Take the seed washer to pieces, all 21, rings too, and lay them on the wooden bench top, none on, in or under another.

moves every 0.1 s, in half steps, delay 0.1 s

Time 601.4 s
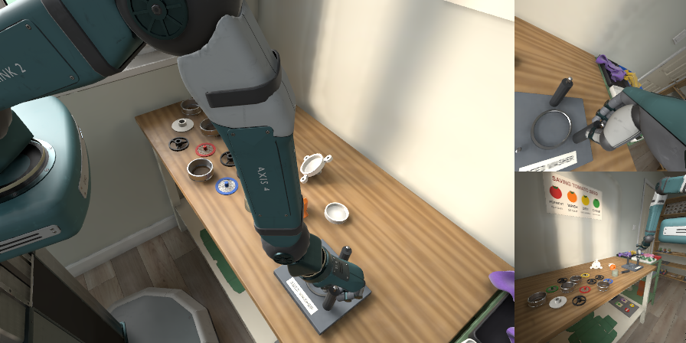C546 R541650313501600501599499486011t521531624i521558625m505557625e486514316

R499502502499498502500t499542476m500486492
hold
hold
R498502504495490502500
R500504504487482502500t497542476
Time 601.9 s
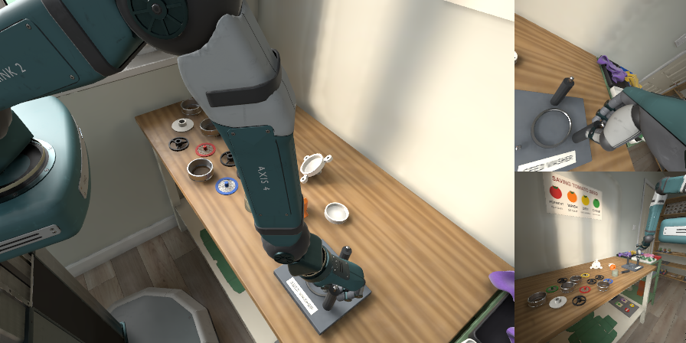C546 R541650313501600500599499487011t521531623i521558625m505557625e486513317

R499504506486478501500
R499504506486478501500
R499504506484478500500
R497504505484478500500
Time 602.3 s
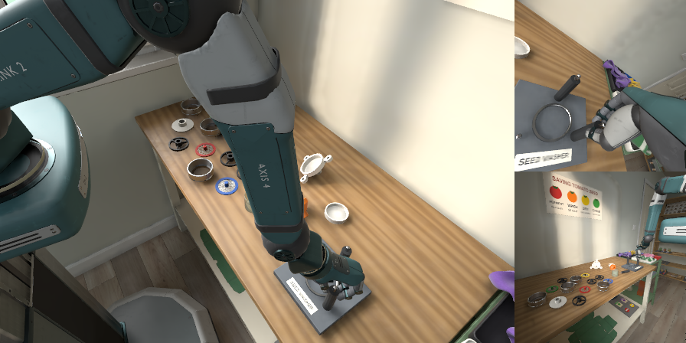C546 R541650313501600491600499500011t521532623i521559625m505557625e486513317

R497504505485478499500t496541477
R497504505487480500500
R498504504491486500500
Rt495541477i498469483
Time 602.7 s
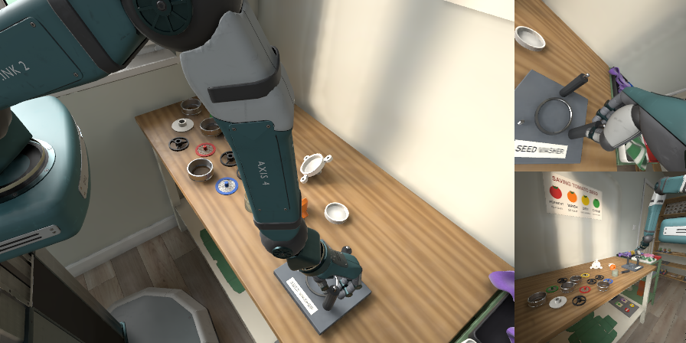C546 R541650313504598481599499514011t521532623i521559625m505557625e486513318

hold
hold
R499504502491488500500
R498504504483478498500t495541477i497470483
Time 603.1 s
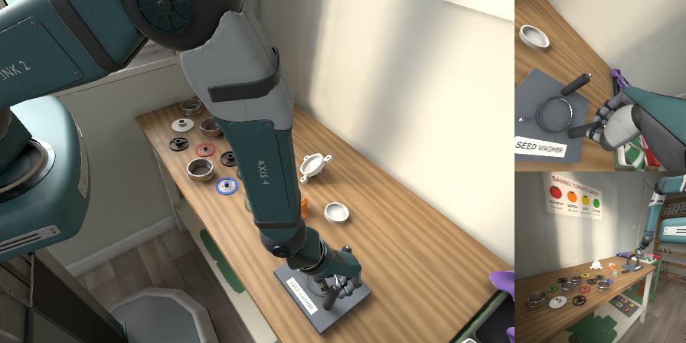C546 R541650314504598480599499516011t520532623i522559625m505558626e486514319

R498504504480476496500
R496504503481476494500t496541477i497472484m499483490
R498502499481478494500t502542477i497476487
R498500495481478494500
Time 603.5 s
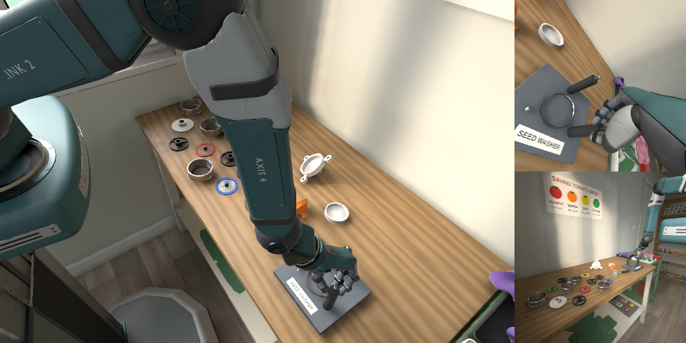C546 R541650315511595469595499531011t511531623i522555623m504560626e487514320

R501500494481480494500t505542477m504482489
R500500496481480492500
R498500495481482489500
R499500493482482490500
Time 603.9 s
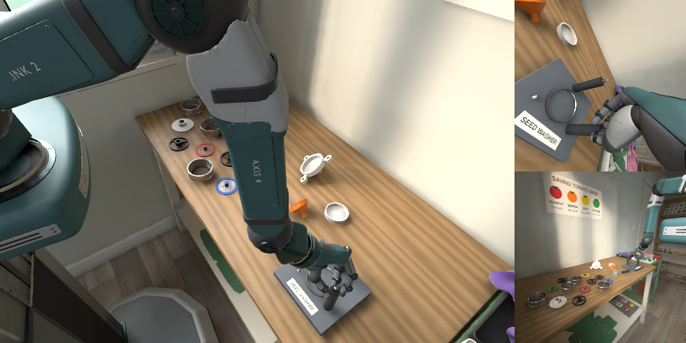C546 R541651315520589460590499544010t510532623i522555624m499559625e487516321

R501498494487488495500
Rt506542478i497476487m506481489
hold
hold
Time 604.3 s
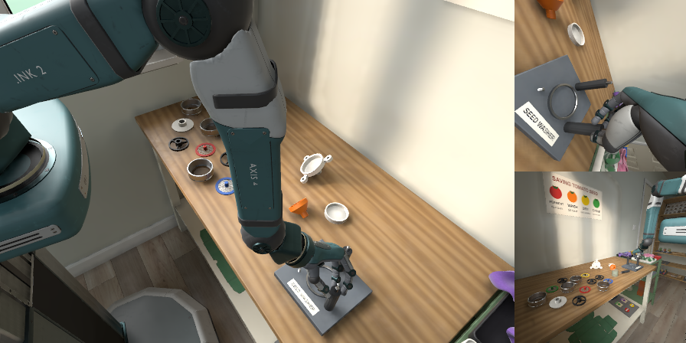C546 R541651315528585455586500552010t510532623i522555624m499559626e488517322

R499498493
Rt507542477m506480488
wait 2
Rt503523491i498487494m503489494
Rt499500500i499500500m499500500
Rt500498500i500502500m499502500
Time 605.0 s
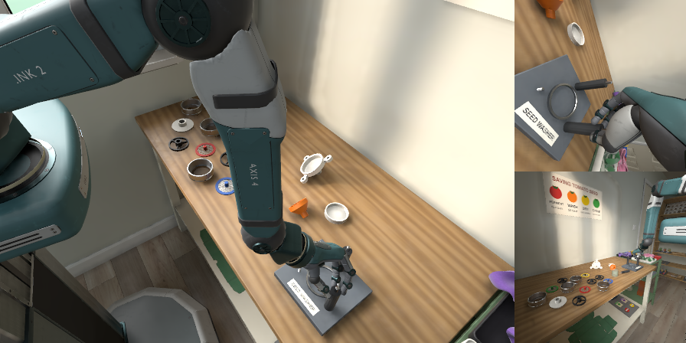C546 R541650315528585455586499552011t511531623i523555624m501560626e488517322

Rt499496499i500505500m498503499
Rt501491500i500512501m499511499
Rt503484500i501523501m500519498
Rt503489501i499521501m502514500
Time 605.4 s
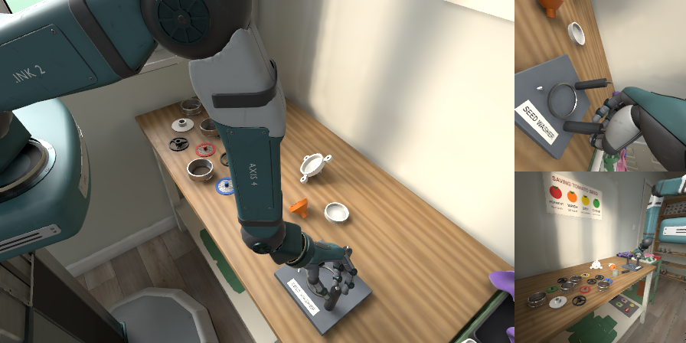C546 R541650314528585455585500552022t511526623i523561624m499565625e488517321

Rt503495501i499509500m503506500
R498500499i498500500m504500500
hold
hold
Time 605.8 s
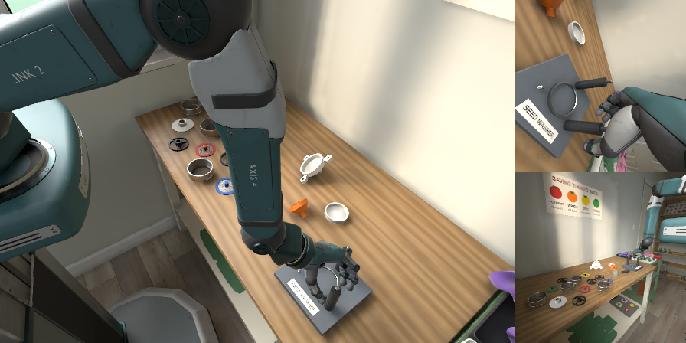C546 R541650314528585454586500552048t514516624i522578625m502578625e488517321

hold
R500496500502502501500
R502486501504504502500
R502476501505506503500
R504466502507508504500
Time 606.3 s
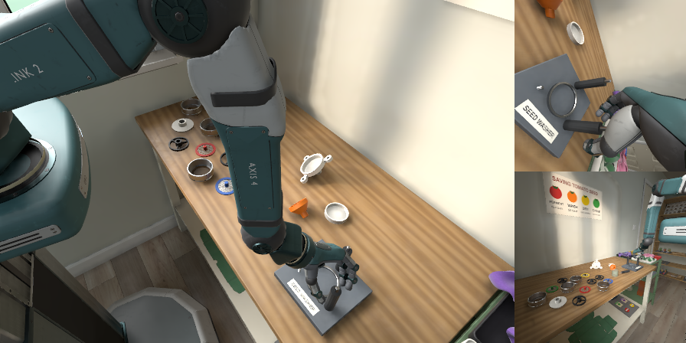C546 R541649314527585455586500551047t515516624i521577625m504578625e487516321

R504460502511510506500
R503452504513514505500
R502458505516516504500
R504472509519518503500
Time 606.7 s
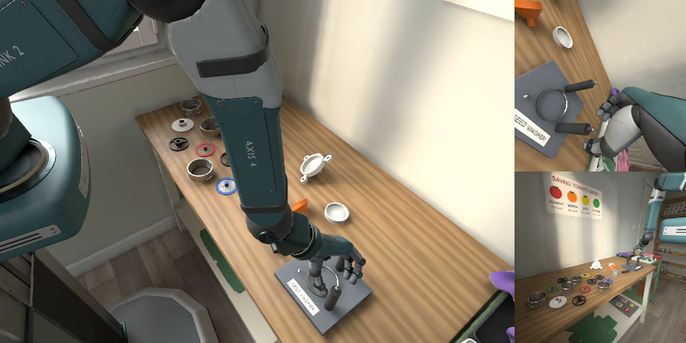C546 R541641315521589460589499545047t515516624i521577625m504578625e483508321

R509486512519518503500
R511494513520518502500
R510498515519518499500
R509500516519518499500
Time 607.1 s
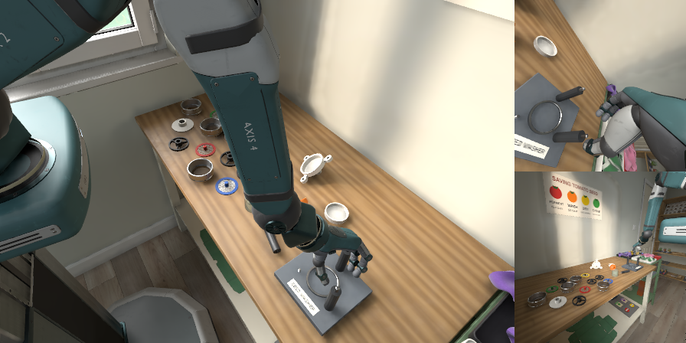C546 R542638317515594470595496532047t515516624i521577625m504578625e481504322

R509500516521518500500
R509498516520518502500
R509498516521518500500
R509498516519518499500
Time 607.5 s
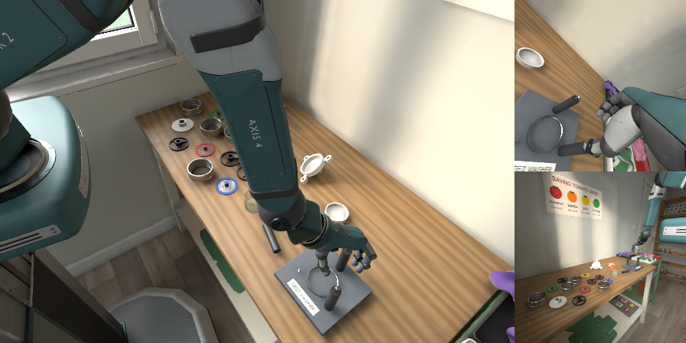C546 R544638321511598482598492518047t515516624i521577625m504578625e482504323

R509500516519518499500
R509500516520518502500
R508500515520520502500
R508500515521520500500
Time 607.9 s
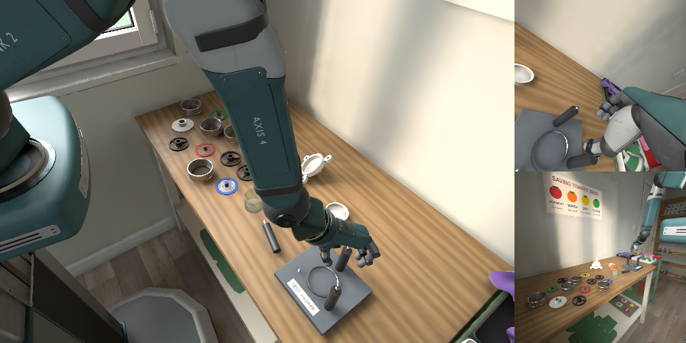C546 R546637325510599496600491502047t515516624i521577625m504578625e482505324

R509498516519518499500
R509498516518518501500
R510498515520518502500
R510500515520520502500
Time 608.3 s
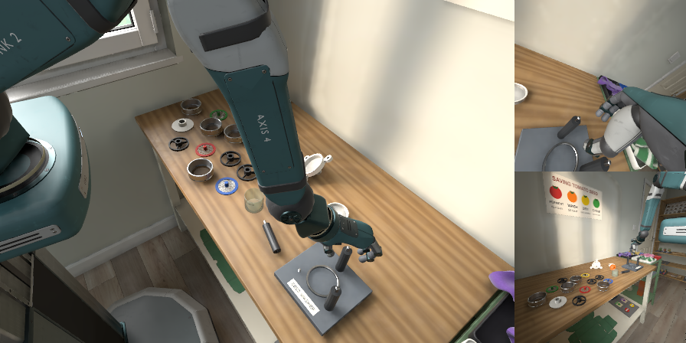C546 R548637328510599506599491489047t515516624i521577625m504578625e482505325

R510500515518520501500
R508500515518518501500
R508500515518518501500
R508500515518520501500
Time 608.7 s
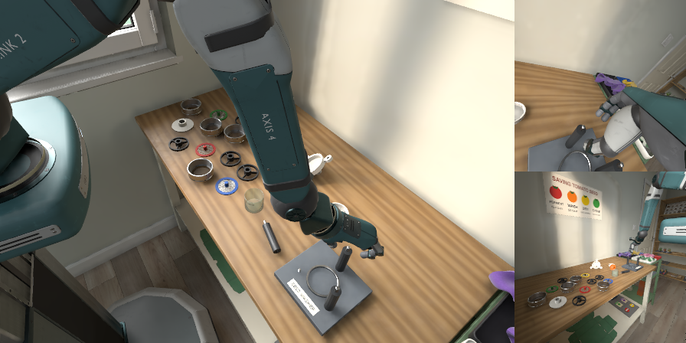C546 R550637332511598519596494474047t515516624i521577625m504578625e483506326

R508510514518518501500
R507528513516516500500
R506544510512510500500
R504550505504504500500
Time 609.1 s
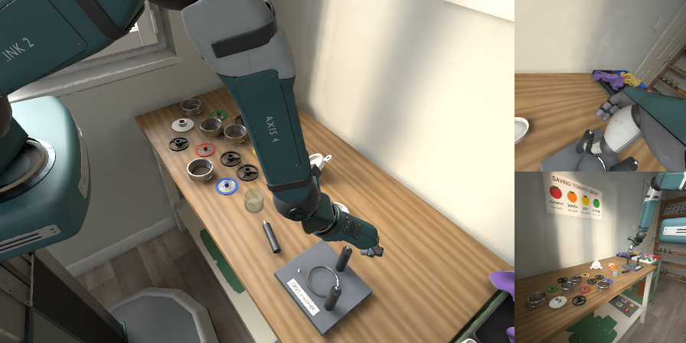C546 R552640335514595529592499462047t515516624i521577625m504578625e485509327

R501546498
R497536496
R499522497
R498510499
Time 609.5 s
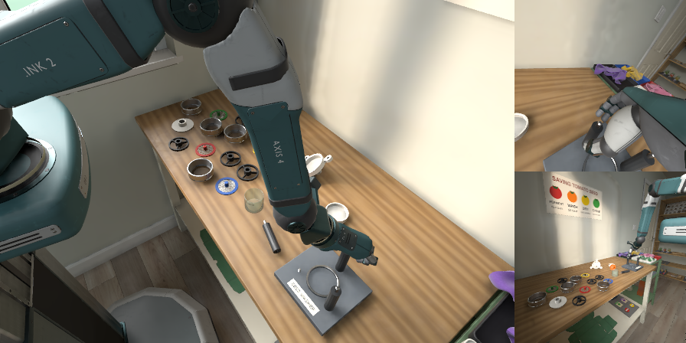C546 R552649336514594531592500460047t515516624i521577625m504578625e488517328

hold
hold
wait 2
R502500501t500505500i500496500m500496500
R504498502
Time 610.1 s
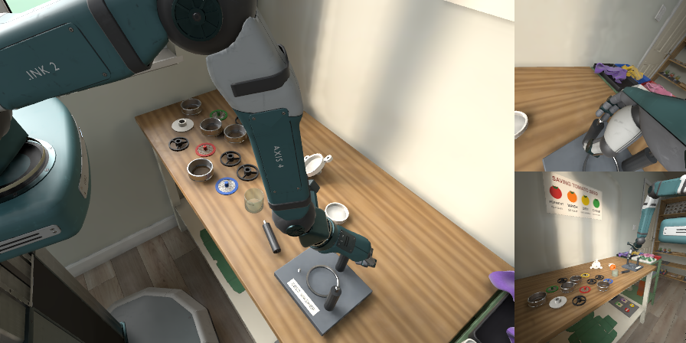C546 R552650336514594531592499460047t515516624i521577625m504578625e489518327

R504500502t500505500i500496500m500496500
Rt500504500i500496500m500496500
Rt500504500i500496500m500496500
Rt500504500i500496500m500496500
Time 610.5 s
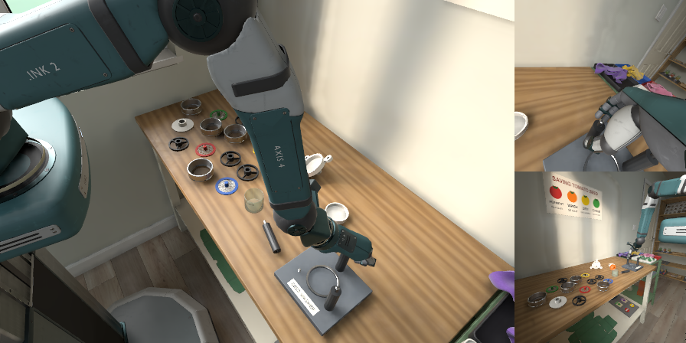C546 R552650336514594531592500460036t515521624i521572625m504573625e489519328

Rt500504500i500497500m500496500
Rt500504500i500497500m500496500
Rt500504500i500497500m500496500
Rt500504500i500497500m500496500
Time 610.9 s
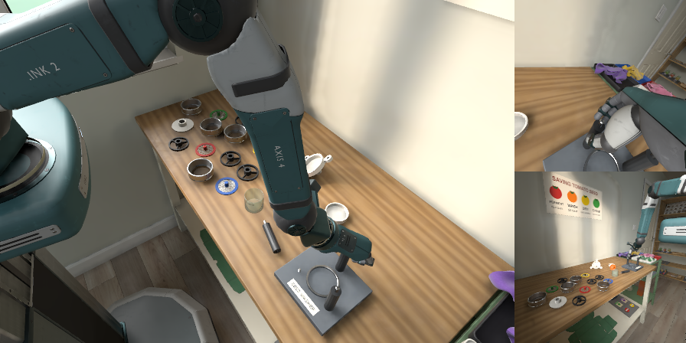C546 R552650336514594531592500460027t515526624i521568625m504568625e489519328

Rt500504500i500497500m500496500
Rt500504500i500497500m500496500
Rt500504500i500496500m500496500
Rt500501500i500501500m500501500
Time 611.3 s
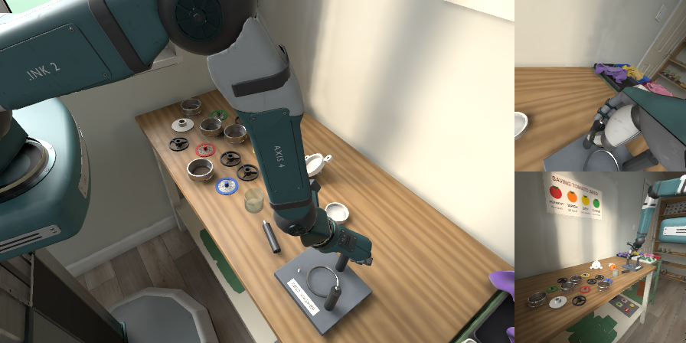C546 R552650336514594531592500460018t515530625i521564625m504563625e489519328

Rt502518494i500491497m500495498
Rt504535484i499480492m501489495
Rt505540479i499476489m501485493
Rt505541476i499475488m501484492
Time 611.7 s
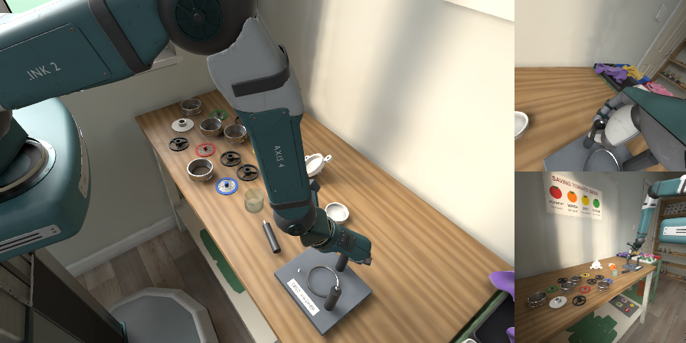C546 R552650336514594531592500460012t516534624i521560624m505562625e489519328

Rt506542474i499474487m500483492
hold
R503498499497496501500
R503496499491488504500
R504496500485482506500
R504496502483480507500
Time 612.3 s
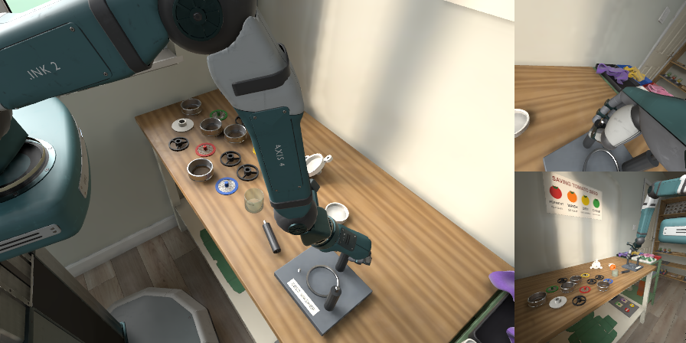C546 R552650336512595528593499464011t516535623i521559624m503562625e489518328

R504496502483478507500
R504496502482476504500t504541476
R503496504482476504500
R501496503482474504500
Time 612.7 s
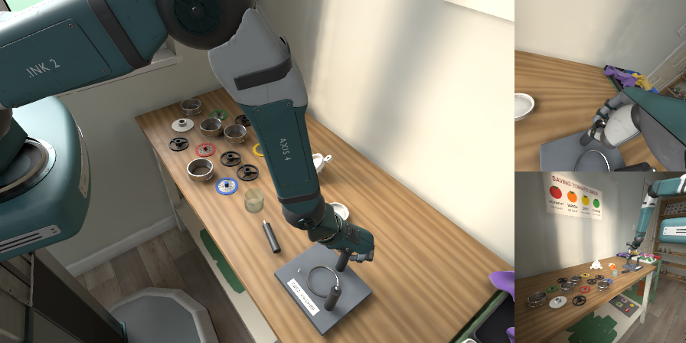C546 R552650336504598518598500479010t518535623i521559624m502561625e488518329

R502496501481474501500
R504498502481474501500t501539476i498477488m503483491
R503498504481474501500
R503498504480472498500
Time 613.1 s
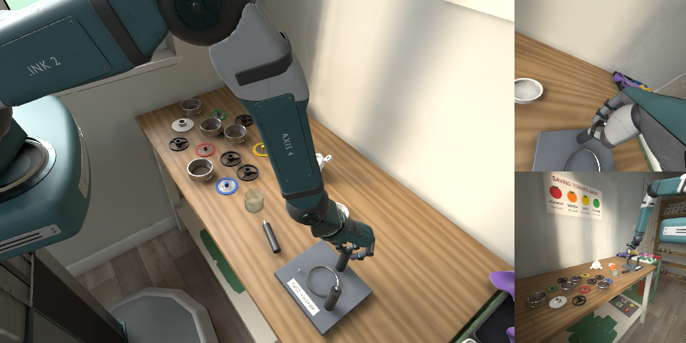C546 R552650337501600505600500497007t520537623i522558623m503561625e488517330

R502498505480472498500
R500498504480472498500t497538477
R501498503481474497500
R499498502482474495500t496536478
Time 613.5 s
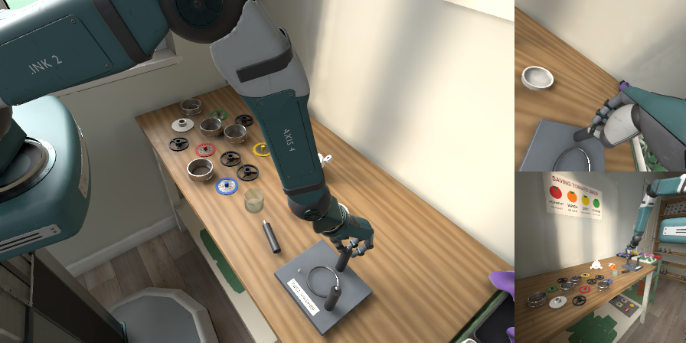C546 R552650337501600492599500516005t521538622i522556623m504561625e488517331

R496500503482474495500t500536477i498479489m501482492
R492500502482476495500t503530480i498476488
R492500502482476495500t504528482
R493502501482476495500i498473486m499488495
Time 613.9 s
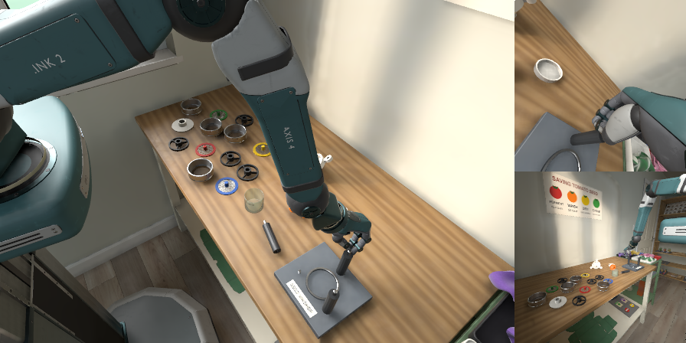C546 R553650337508598480594499533000t517552617i522557624m506555622e488517332

R500500500500502500500t504527482i497473485
Ri498472485m499488494
Rt505528481m499488494
R496500498t505528480i498471484
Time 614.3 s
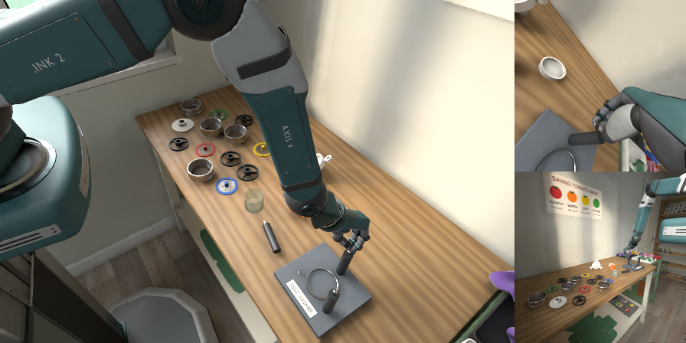C546 R553650337510597477593499537000t517552618i521557624m506553623e488517332

R496500498500500500500m499488494
Rm500488494
R496500500t504520487i499477488m499493496
R494500503501500503500t500495501i500497498m498506500
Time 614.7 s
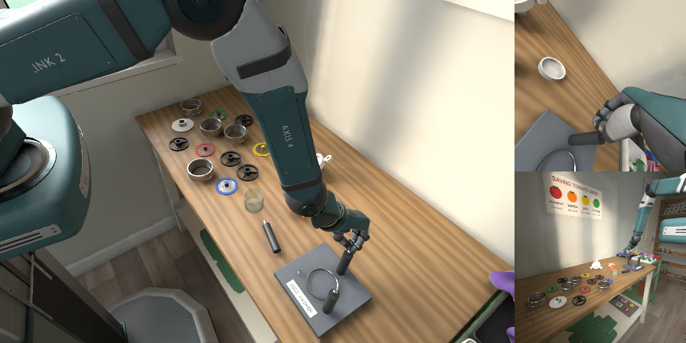C546 R553650337510597477593499538000t517552618i521557624m507552623e488517332

Rt498468506i500517501m499520502
R496500503t499463506i500522501m499525502
Rt499470504m499520502
hold
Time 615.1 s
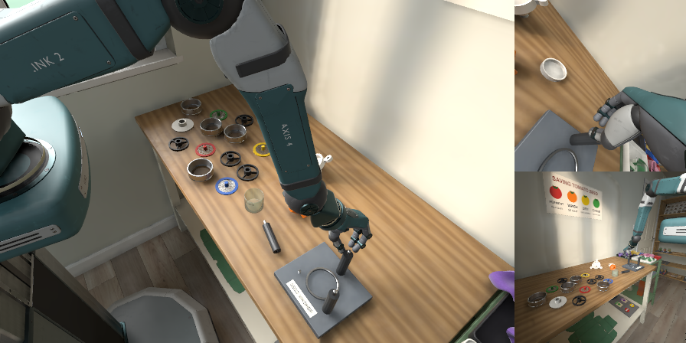C546 R552650338509597478593500538027t516528624i521571625m505570625e488517333

hold
hold
hold
hold
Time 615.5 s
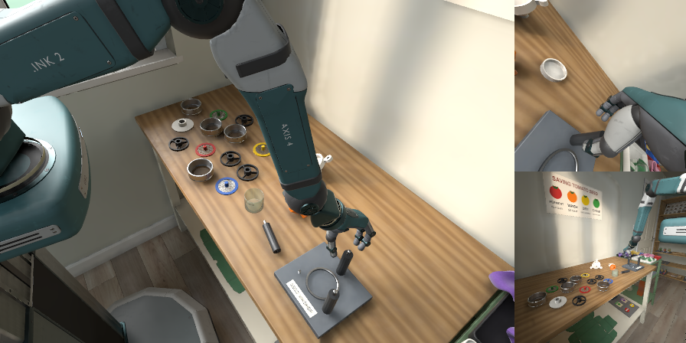C546 R552650338509597478593500538050t515514625i521579625m504579625e488517333

hold
R499500497502502501500
R499500497504506502500
R500500496506510501500
R500500496509512500500
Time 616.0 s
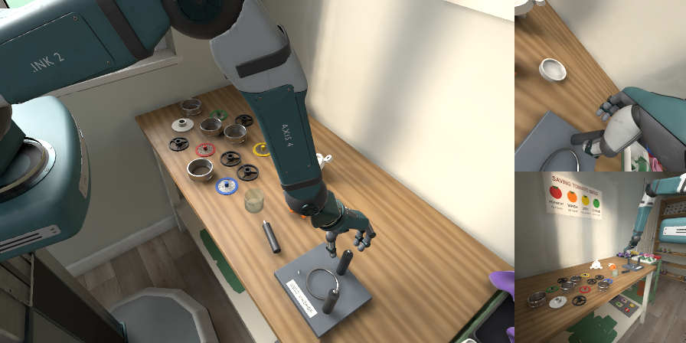C546 R552650338508598479594500535050t515514625i521579625m504579625e488517333

R500500496512516500500
R501500494513520500500
R499500493515522501500
R499500493515520501500
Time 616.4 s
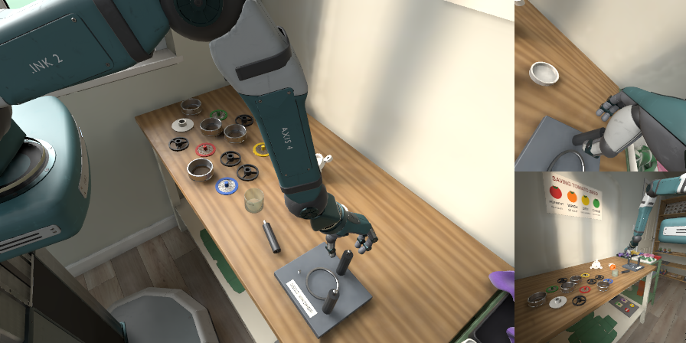C546 R552650337506599487597497523050t515514625i521579625m504579625e488517332

R499498493515520501500
R500498491515520501500
R499500490515520501500
R498500492515520501500
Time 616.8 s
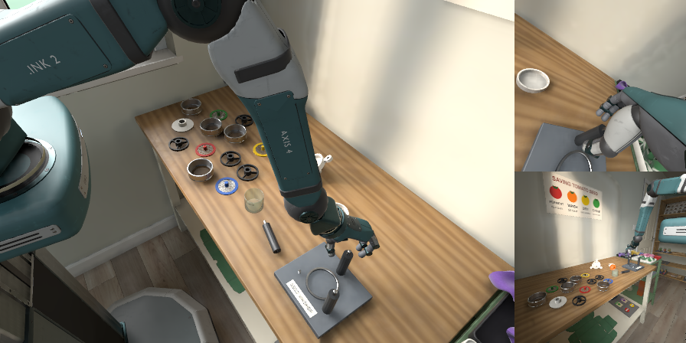C546 R552650336503600497600497508050t515514625i521579625m504579625e488517330

R499500493513520500500
R499498493513520500500
R499500493515520501500
R499500493516522500500
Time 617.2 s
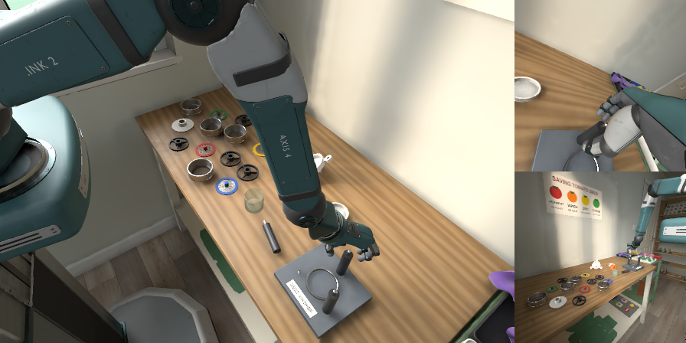C546 R552650335503600507600497493050t515514625i521579625m504579625e488517329

R498502492514520499500
R498502492513520500500
R498500492512518502500
R498500495511514501500
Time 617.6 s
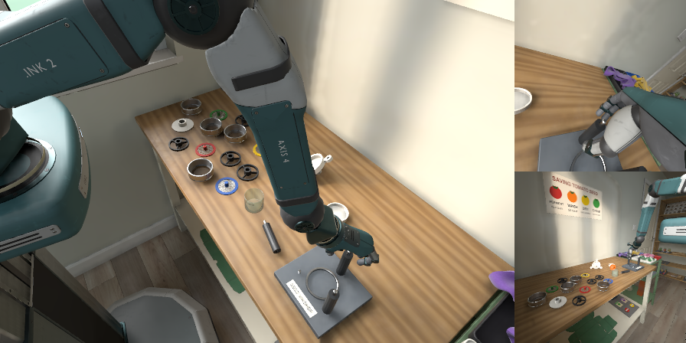C546 R552650334505598517598499478050t515514625i521579625m504579625e488517327

R499500497507510499500
R499500497504506500500
R501500498503504499500
R500500500
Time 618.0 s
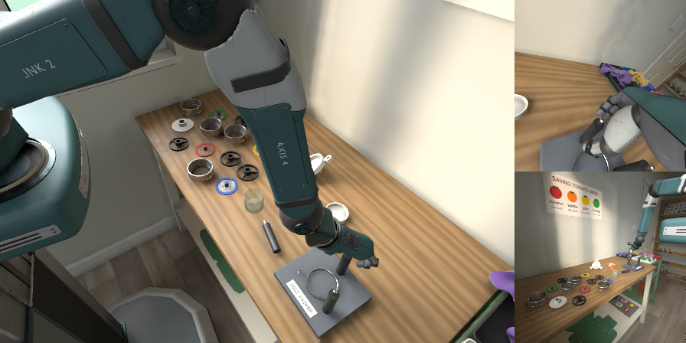C546 R551650333506598521596500472050t515514625i521579625m504579625e488517327

hold
hold
R503500499t500507500i500495500m500495500
hold
R503500499i500495500m500495500
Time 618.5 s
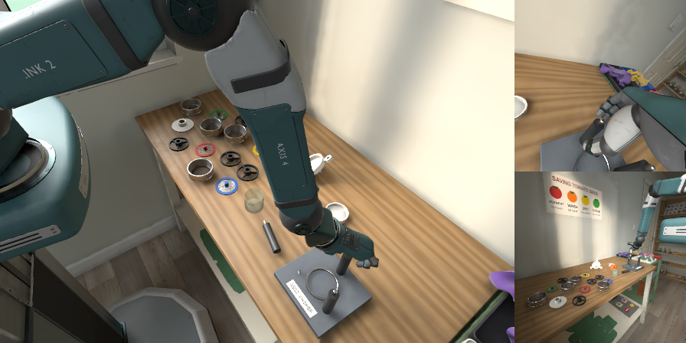C546 R552650333507597522596500471045t515517625i521577625m504577625e488517327

Rt500505500i500495500m500495500
Rt500504500i500495500m500495500
Rt500504500i500495500m500495500
Rt500505500i500495500m500495500
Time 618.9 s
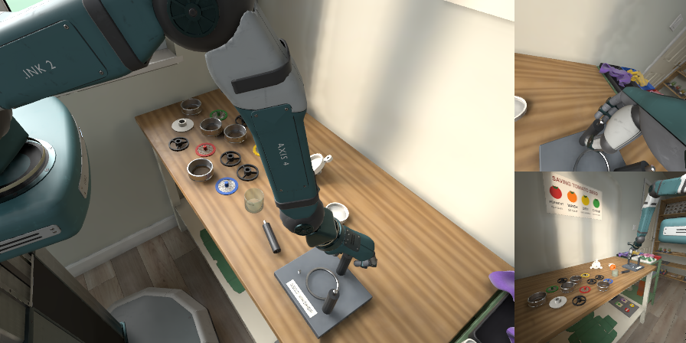C546 R552650333507597522596500471032t515523625i521571625m504570625e488517327

Rt500505500i500495500m500495500
Rt500505500i500495500m500495500
Rt500505500i500494500m500495500
Rt500505500i500494500m500494500
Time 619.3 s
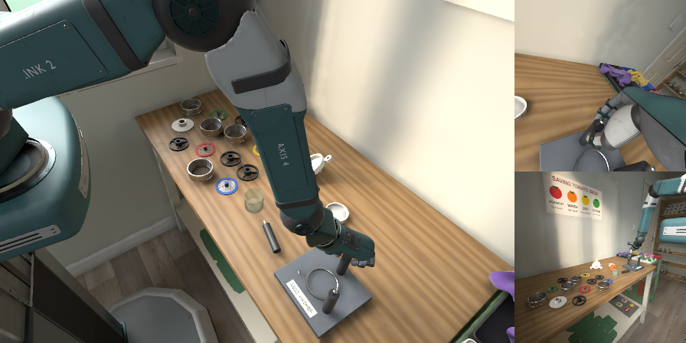C546 R552650333507597522596500471021t516529625i521565626m504564626e488517327

Rt500505500i500499500m500494500
Rt500508498i500494498m500497499
Rt502524490i499483493m501492495
Rt503532485i499477491m501489494
hold
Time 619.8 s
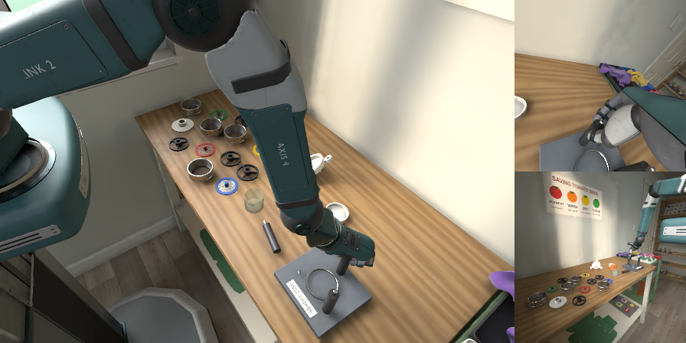C546 R552650333507597522596500471014t515533624i521562625m504561626e488517327

Rt504534484i499476490m500487494
hold
hold
Ri496478490
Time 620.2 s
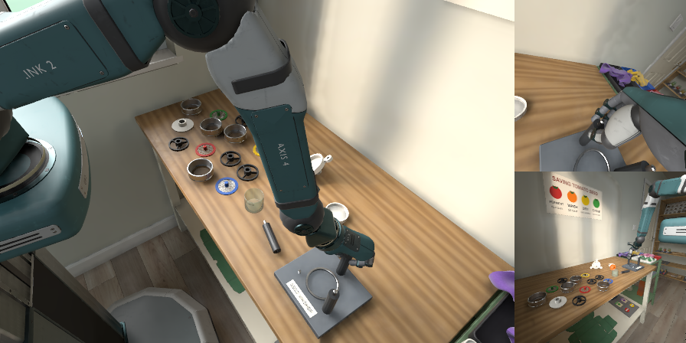C546 R552650333507597522596500471012t515534624i524560625m503561625e488517327

hold
Rt505535482i497476489
Rt507539479i499474487m502485493
Rt508541477i500472486
hold
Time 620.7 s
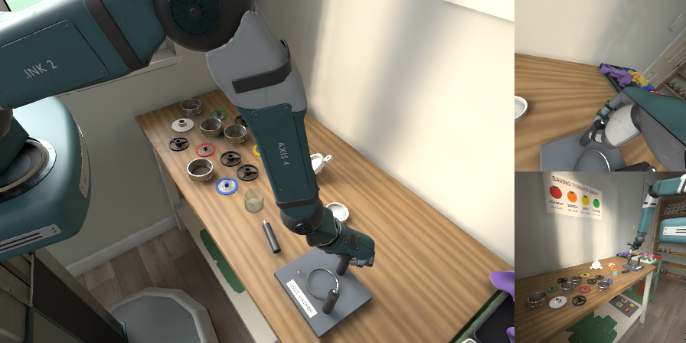C546 R552650334507597522596500471012t514534624i521560625m503561625e488517327

Rm501484492
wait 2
R501500498494492503500
R500500500488484505500
R500500500485480503500
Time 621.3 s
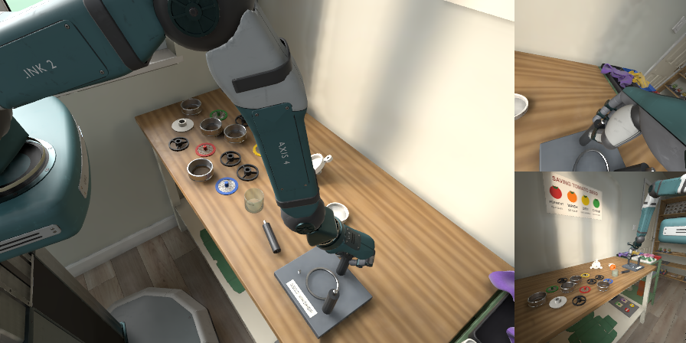C546 R552650334505598519597500475012t515534624i521560625m502561625e488517327

R500500500485478503500
R502500501483478502500
R502500501485478503500
R500502500490486501500
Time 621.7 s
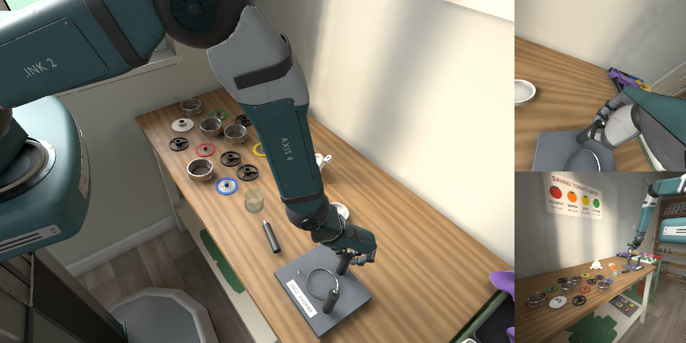C546 R552650334501600508600500490011t517534624i520561625m502559625e488517328

hold
Rt503540477m503487493
hold
hold
hold
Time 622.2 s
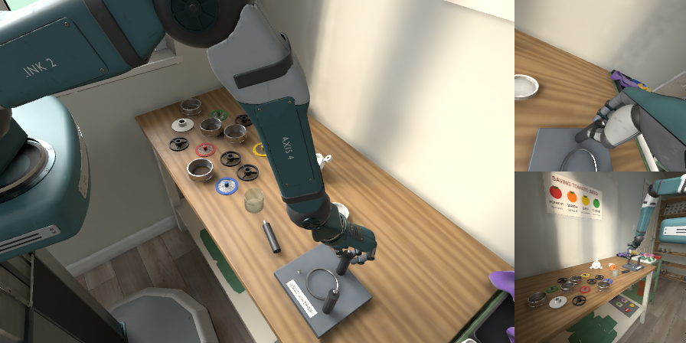C546 R552650333501600506600500494011t518534624i520561625m504559625e488517328

R499502502493490501500
R498502504486480501500t501540478i499471485
R500502504483476502500
R500502504484476500500
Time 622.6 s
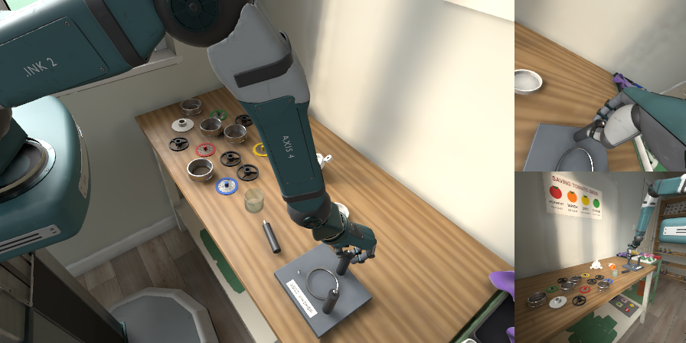C546 R552650333500600500600500503011t520534624i521561625m504559625e488517328

R498502504485476499500
R498502504485478499500
R498500504489486499500t497539478
hold
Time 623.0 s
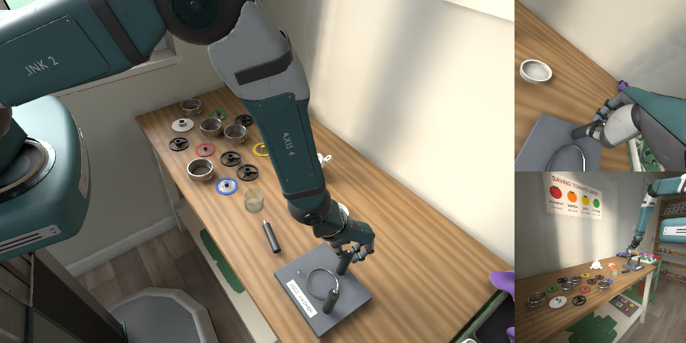C546 R552650333502599489598500517010t522535623i522561625m504559625e488517329

hold
R499502502491490500500t495538479
R498502504486480497500
R496502503484478496500
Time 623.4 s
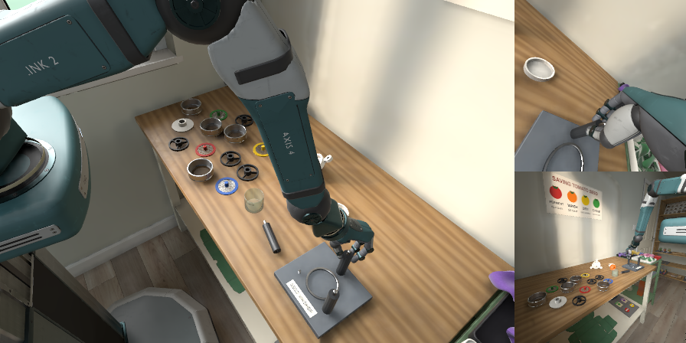C546 R552650333503599486597500522010t521535623i522561625m504559625e488517329

R497502501484478496500
R497502501484478496500
R497502501484478496500t494537479m501486492
R498502499489486496500
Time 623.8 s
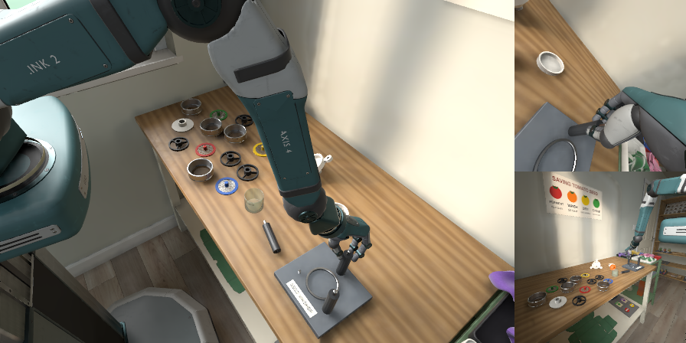C546 R552650333509597476593500536010t521536623i522561625m504560626e488517330

hold
Rt493537480
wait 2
R499502497493492496500
R498504499487484495500
